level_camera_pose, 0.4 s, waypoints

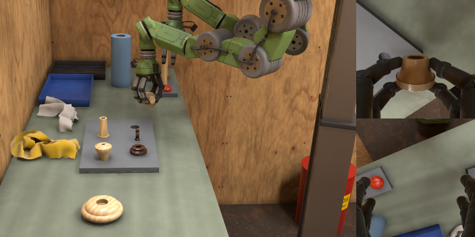R 4 518 1907, 0 100 0, -24 0 -97, 126, tips 18 -74 147, 18 74 147, -18 74 147, -18 -74 147. L -80 633 1721, 5 99 -15, 72 7 69, 35, tips 19 25 146, 18 -26 146, -18 -21 146, -18 21 146. Base. Camera 735, 2 38 93, 100 -4 0
R501630727500600500476500403126t500500500i500500500m500500500r500500500 L480658680505599485572507569035t500500500i500500500m500500500r500500500 B500500500

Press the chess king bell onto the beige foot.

L479648646475596491546520587020t500490497i500513496m500506498r500493498
